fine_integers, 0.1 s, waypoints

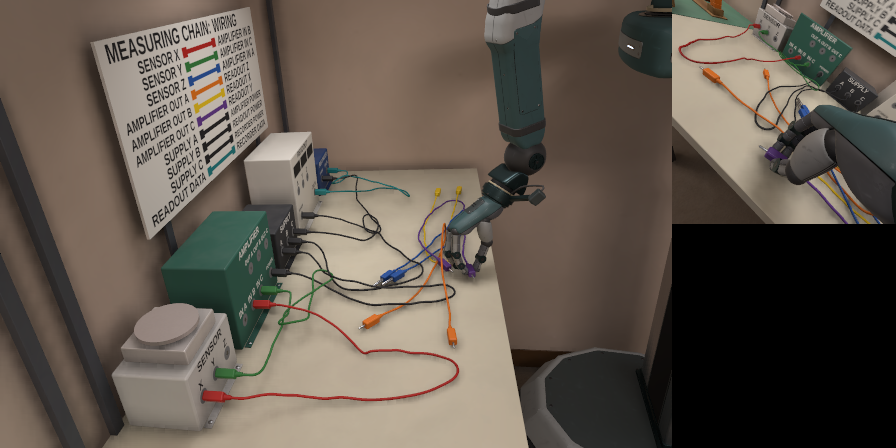R 408 265 25, -7 19 -98, 95 32 0, 8, tips 15 36 123, 23 60 125, 6 60 124. Base. Camera 353 1159 567, 31 -84 -44, -95 -30 -9
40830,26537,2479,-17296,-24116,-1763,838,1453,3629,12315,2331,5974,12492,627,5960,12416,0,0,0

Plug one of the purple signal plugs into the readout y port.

41138,27161,5749,-17374,-24106,-1736,0,1733,5742,11471,2166,4728,11902,537,5029,11898,-104,0,1
